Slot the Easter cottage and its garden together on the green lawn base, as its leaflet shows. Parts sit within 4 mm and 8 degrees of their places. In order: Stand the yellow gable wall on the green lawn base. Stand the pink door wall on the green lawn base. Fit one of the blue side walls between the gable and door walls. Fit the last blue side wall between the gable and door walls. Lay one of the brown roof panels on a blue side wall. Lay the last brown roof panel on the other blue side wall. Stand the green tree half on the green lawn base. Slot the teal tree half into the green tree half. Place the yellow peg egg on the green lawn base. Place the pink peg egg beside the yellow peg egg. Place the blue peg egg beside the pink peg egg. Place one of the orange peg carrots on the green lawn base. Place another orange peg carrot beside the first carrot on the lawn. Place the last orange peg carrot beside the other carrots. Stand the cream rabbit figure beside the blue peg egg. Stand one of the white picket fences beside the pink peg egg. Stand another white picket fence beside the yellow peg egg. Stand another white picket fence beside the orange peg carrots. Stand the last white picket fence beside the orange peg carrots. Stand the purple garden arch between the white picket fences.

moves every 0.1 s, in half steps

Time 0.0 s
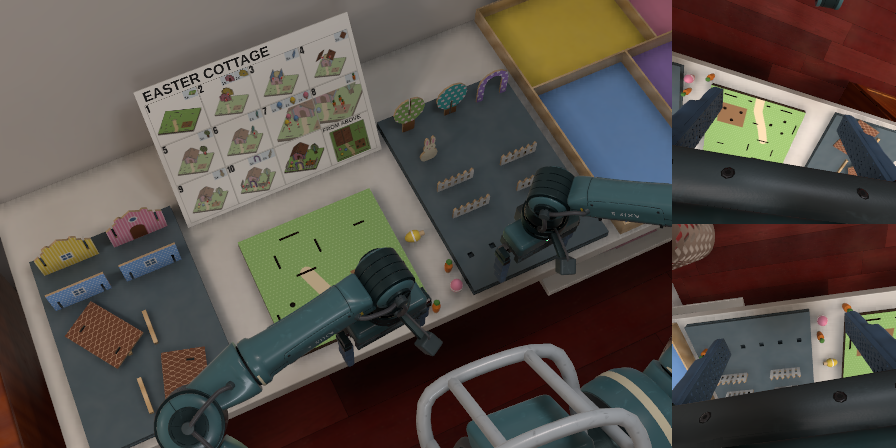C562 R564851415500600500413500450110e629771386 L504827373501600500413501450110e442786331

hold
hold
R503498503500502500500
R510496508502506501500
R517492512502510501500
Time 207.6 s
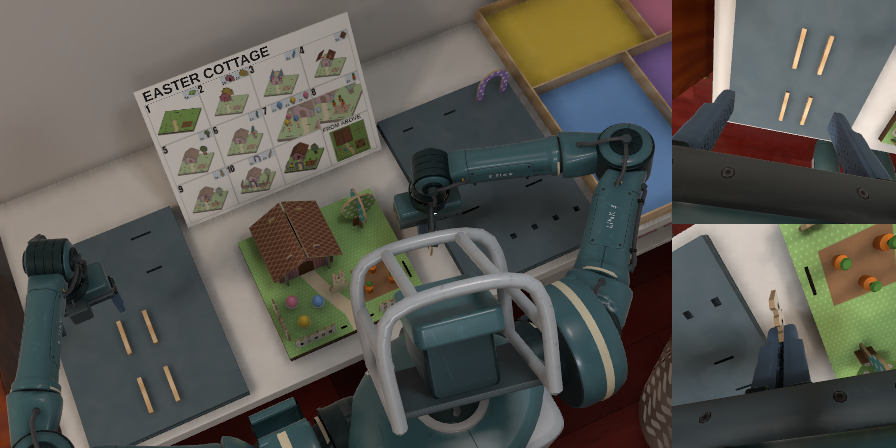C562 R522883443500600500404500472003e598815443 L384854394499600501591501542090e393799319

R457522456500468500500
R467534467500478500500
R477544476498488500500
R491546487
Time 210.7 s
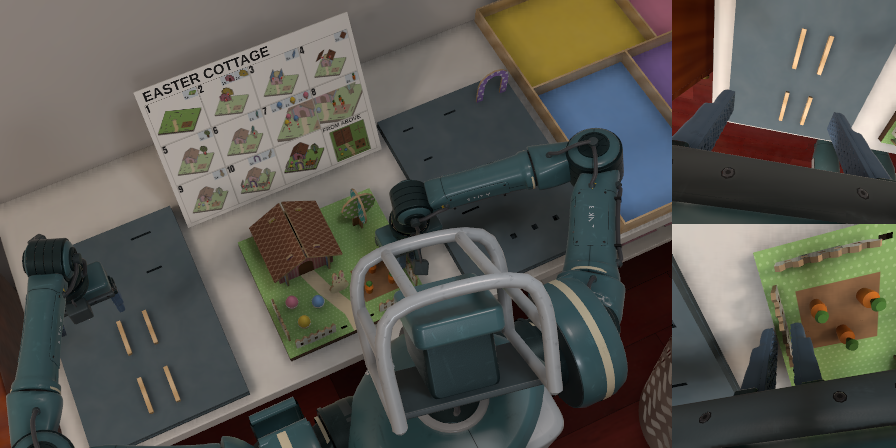C562 R516894437500600500409500459015e589821445 L384854394499600501591501542090e393799320

R500446502
R502450500
R502464500
hold
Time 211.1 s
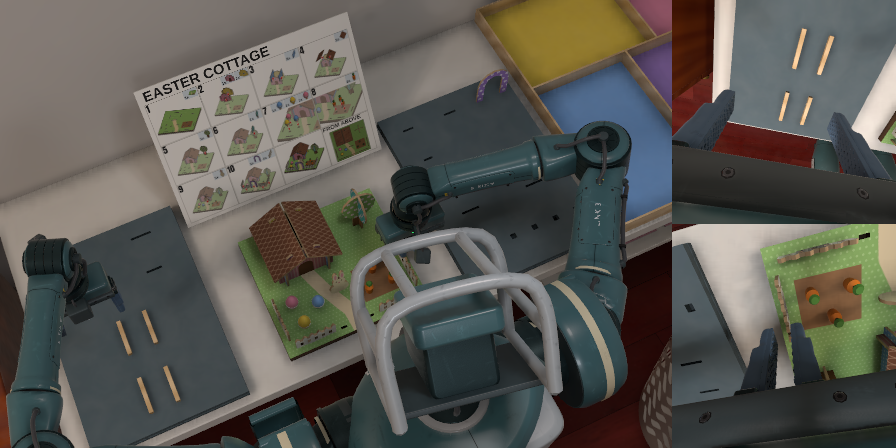C562 R516883437500600501409500458015e590816445 L384854394499600501591501542090e393799320

R500498500
hold
hold
B502498500
B507492500
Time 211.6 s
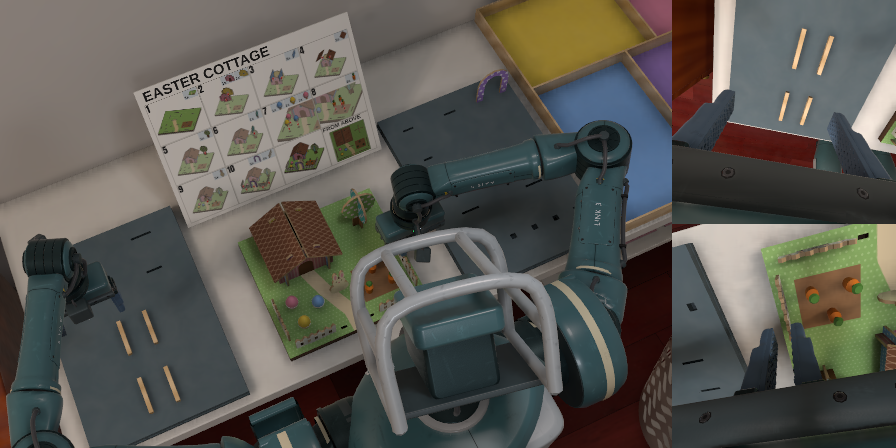C562 R516882437500600501409500459015e590816446 L384854394499600501591500542090e393799320

B514483500
B519476500
B522472500
B523472500
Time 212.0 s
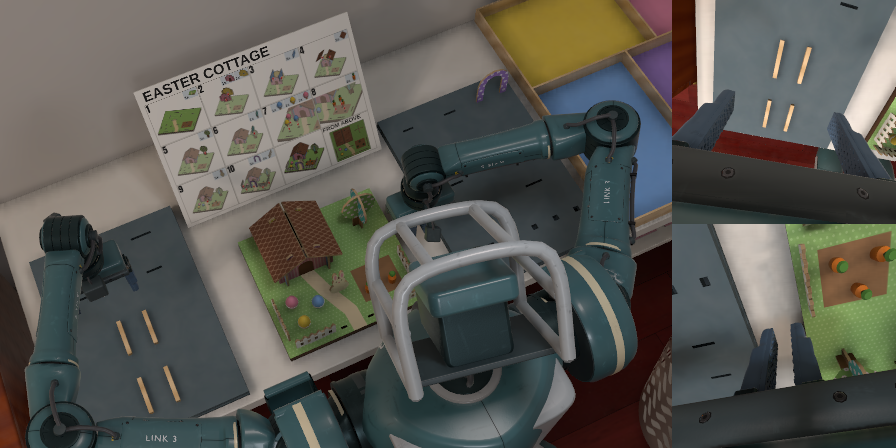C562 R521882448500600501409500458015e596816456 L389854405499600501591501542090e399799331

B521474499
B517480499
B510488500
hold
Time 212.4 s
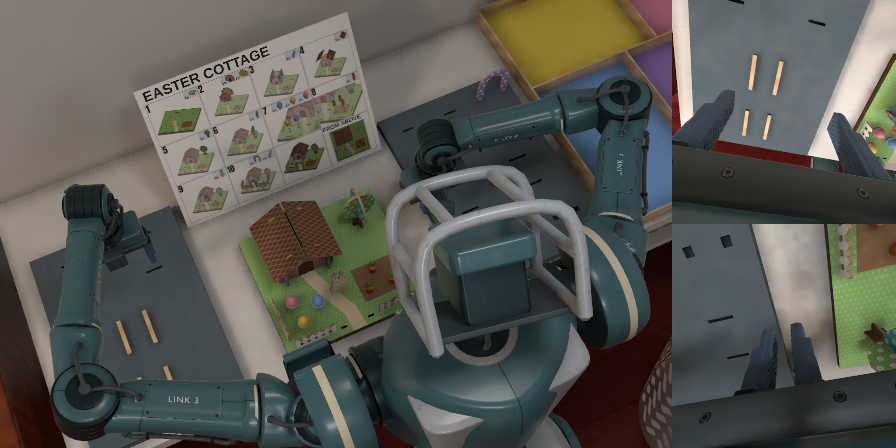C562 R527882459500600500409500459015e601816467 L395854416499600500591501542090e404799342

hold
hold
hold
hold
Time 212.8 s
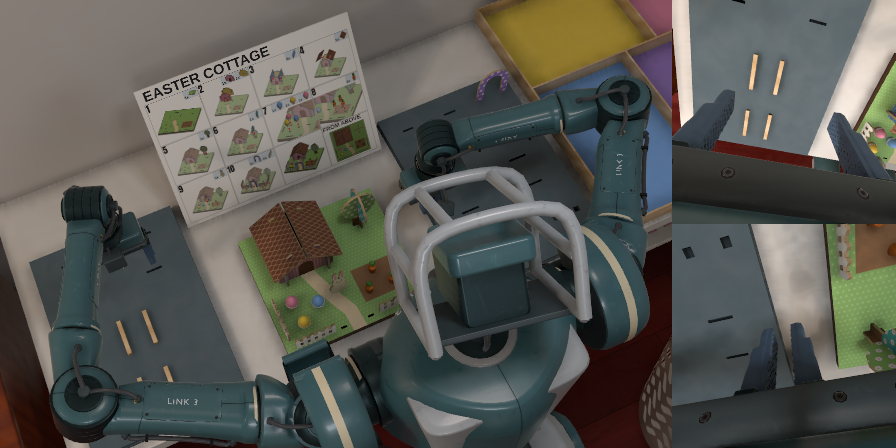C562 R527882459500600500409500459015e601816467 L394854416499600501591501542090e404799341

hold
R510494519500510500509
R521488540500520500500
R531482564500532500500
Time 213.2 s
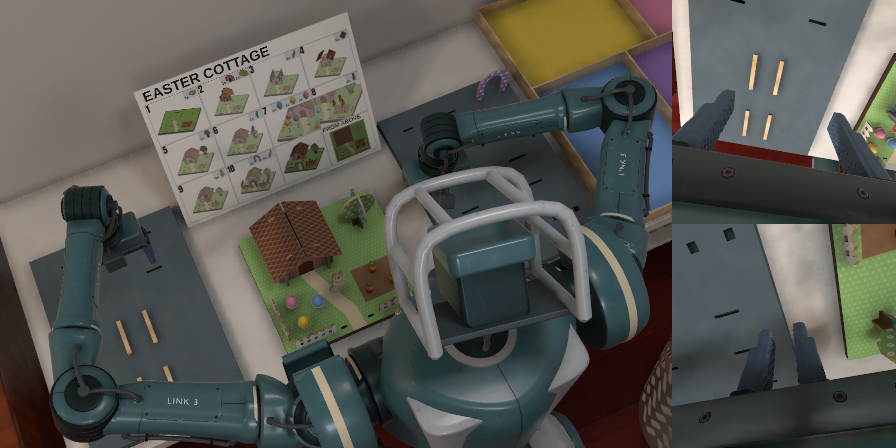C562 R529881463500600500406500466023e603816466 L394854416499600501591501542090e404799341

R538480578500542500500
R541480584500550500500
R540482586500554500500
R538484586500554500500
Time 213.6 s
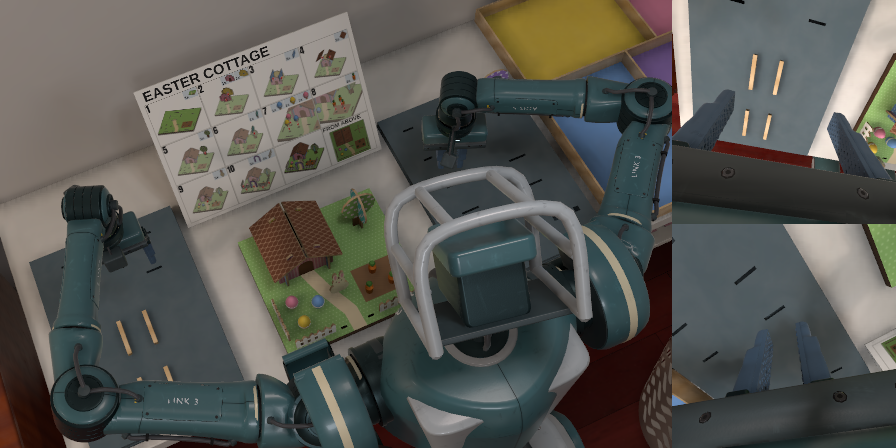C562 R537877481500600500400500501024e610814464 L394854416499600501591501542090e404799341

R539484584500554500500
R540484580502554499500
R538482578502554499500
R536484577500554500500
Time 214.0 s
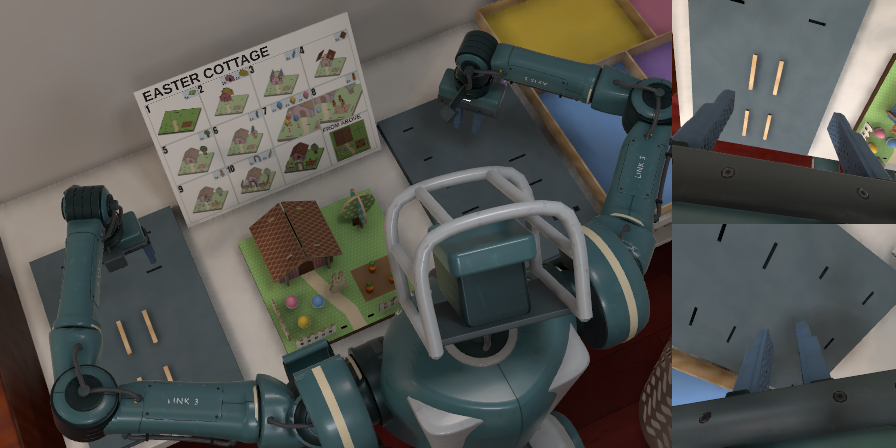C562 R546873499501600500409500542024e612814463 L394854416499600501591501542090e404799341

R538488580500554500500e489488503
R539490582502552500500e482492508
R538488586502552500500e475496508
R539492590500550498500
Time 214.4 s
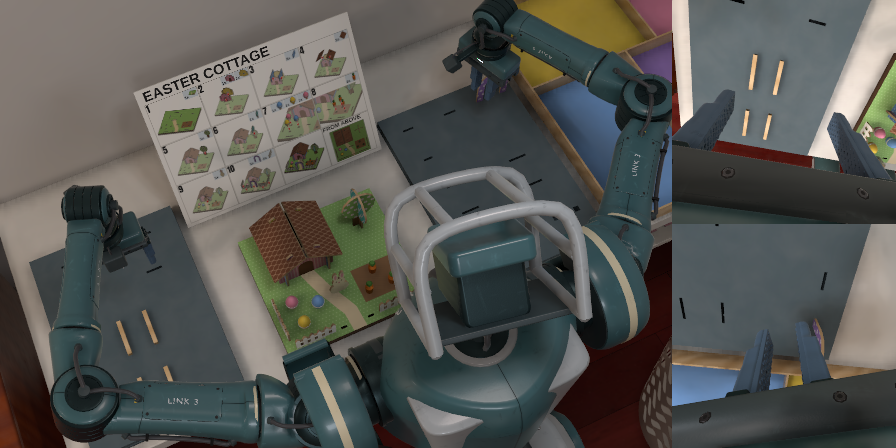C562 R553871515500600500430500571024e608812465 L394854416499600501591501542090e404799341

R538498588500546498500
R530510571502536500500
R522520551502524500500
R513530530
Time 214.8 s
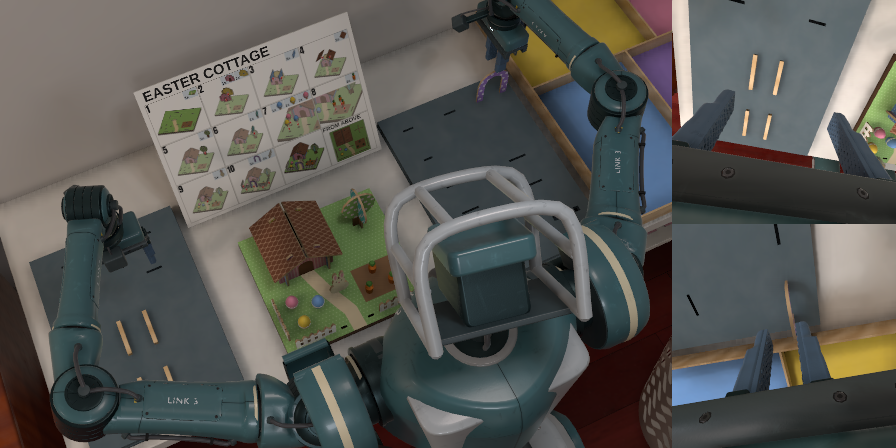C562 R561872533500600499457501590024e597814467 L394854416499600501591501542090e404799341

R504532516502502499500
R503522505
hold
R500500500
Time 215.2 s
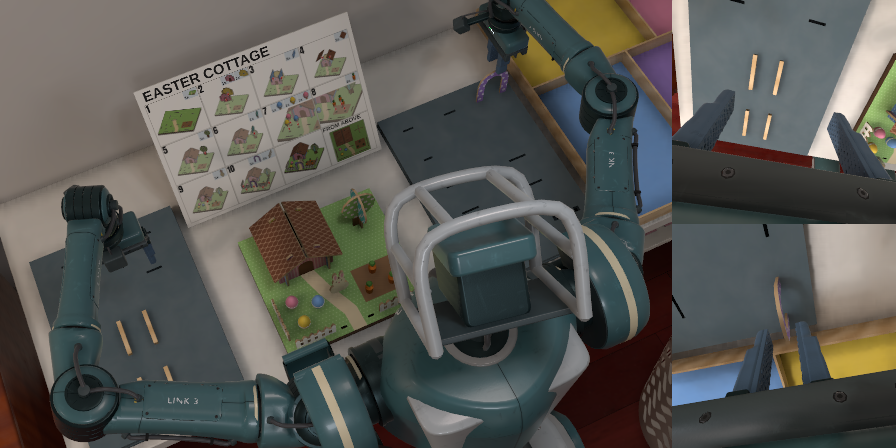C562 R562876535500600500458500591024e596816468 L394854416499600501591501542090e404799341

hold
R498502500
R498514500
R500528498
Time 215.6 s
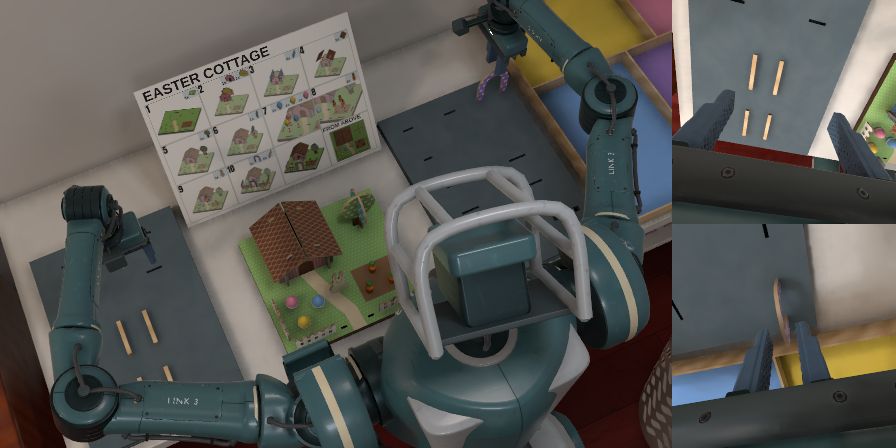C562 R562878535500600500458500591024e595817468 L394854416499600501591501542090e404799341

R500534498
R502534500
R502528500
R500522500
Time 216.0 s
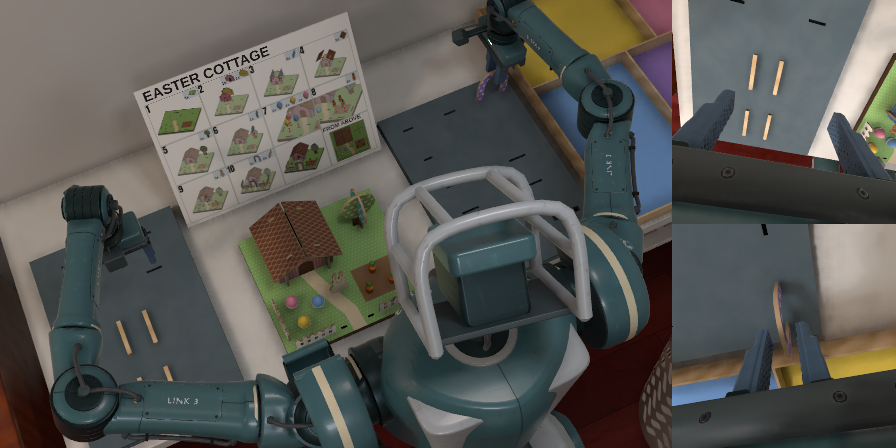C562 R562885535500600500458500591024e595820468 L394854416499600501591501542090e404799341

R498512500
hold
hold
R502500500500500500476
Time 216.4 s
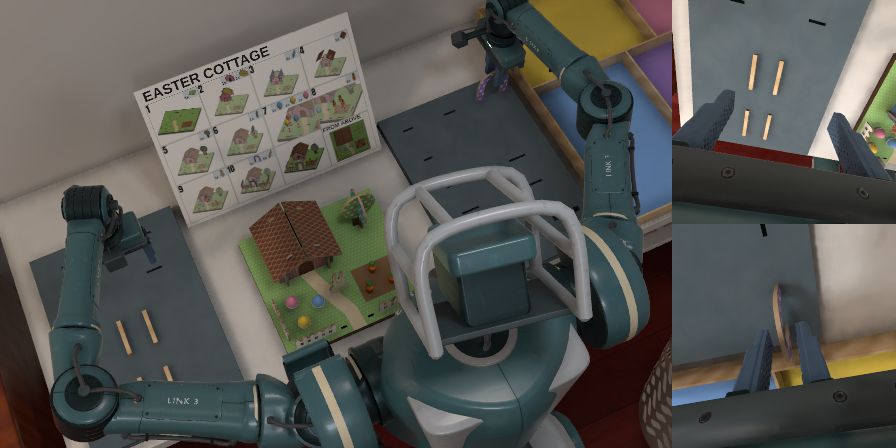C562 R562886535500600500458500591023e595821468 L394854416499600501591501542090e404798341

hold
hold
hold
hold
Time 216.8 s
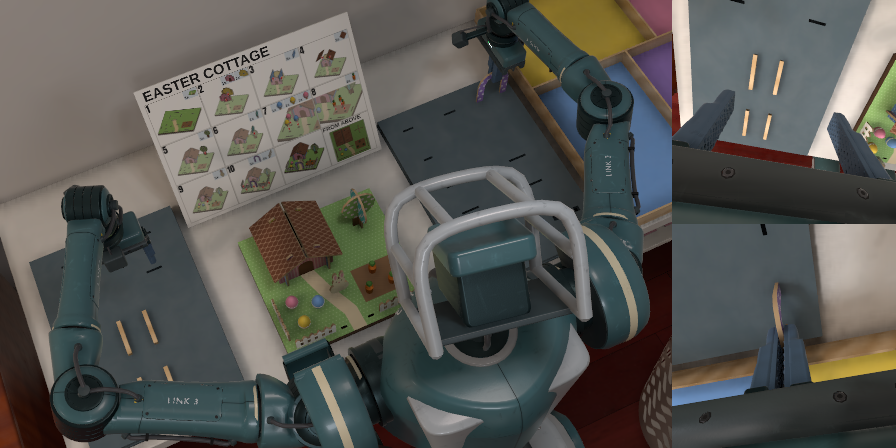C562 R562886535500600500458500591003e595821468 L394854416499600501591501542090e404799341

hold
R500498500
R500486498
R499472496
R495458486
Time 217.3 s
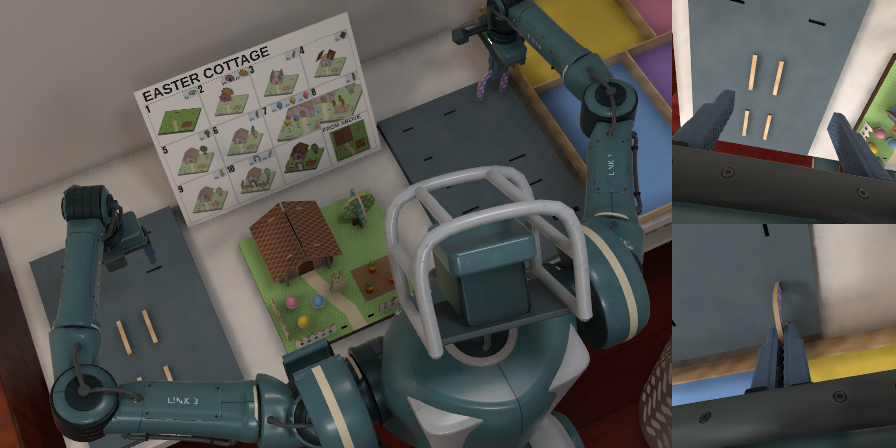C562 R562882534500600500458500591003e596819468 L394854416499600501591501542090e404799341

R488448472
R474450448
R460458428
R451470416
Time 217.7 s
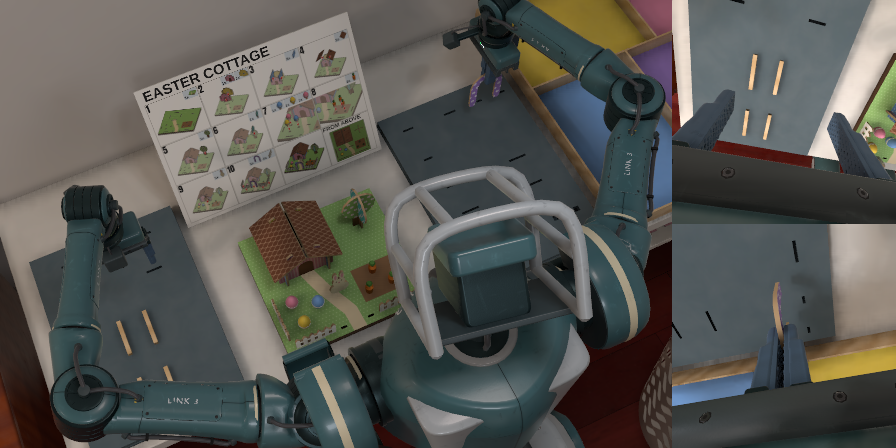C562 R555872522501600501458499591003e605814466 L394854416499600501591501542090e404799341

R448480411
R451486409
R453488408
R451488407e502486499
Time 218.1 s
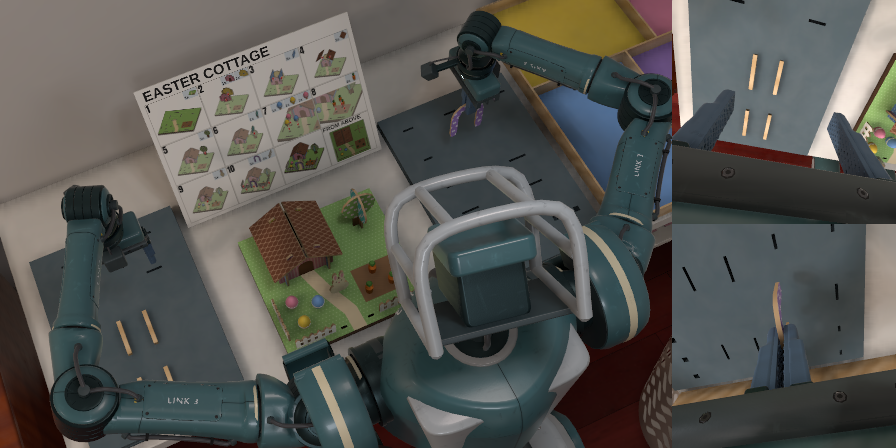C562 R545869502501600501458499591003e610812464 L394854416499600501591501542090e404799341

R447486408
R445488408
R445492408
R445494408
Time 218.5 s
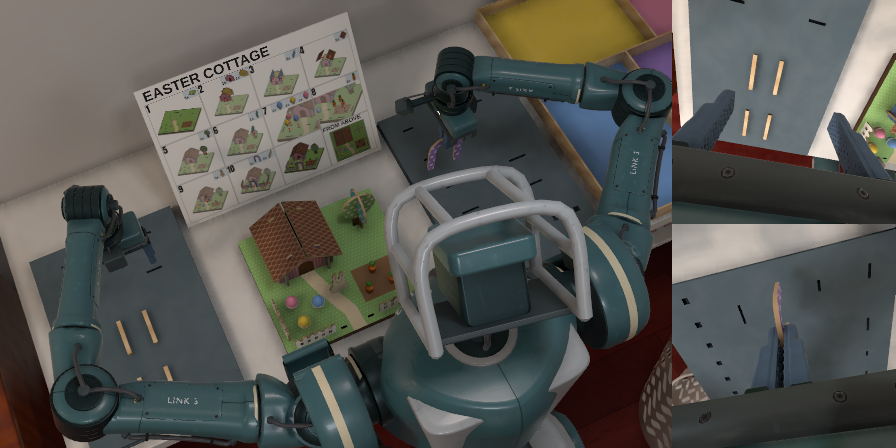C562 R534866484501600501458500591003e607809465 L394854416499600501591501542090e404798341

R446492410
R444492412
R442496411e442488510
R442500409e436490509
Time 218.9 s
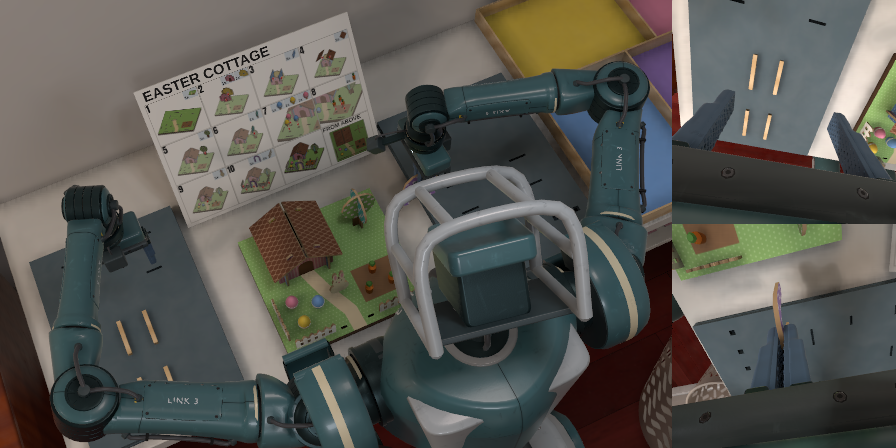C562 R520865462501600501458500591003e597807467 L394854416499600501591501542090e404798341

R445504408e436490507
R447504408
R448502411
R448502411498500501500
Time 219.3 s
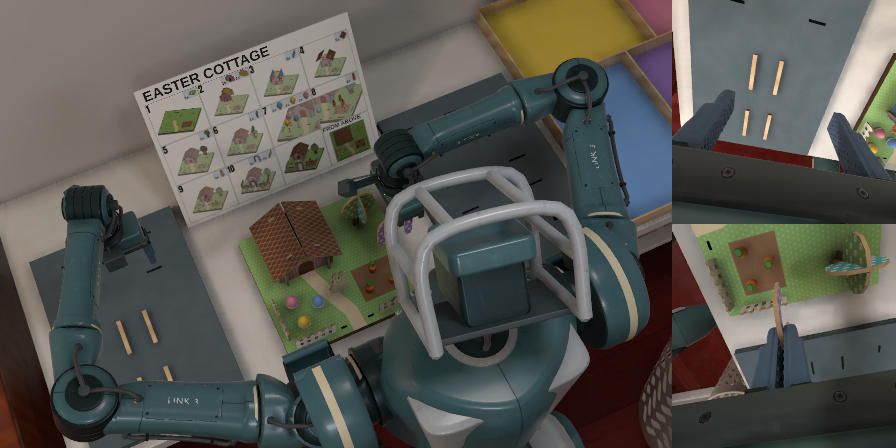C562 R508866441501600501458500591003e581806468 L394854416499600501591501542090e404799341

R448504411
R449508409
R451514409
R453520416
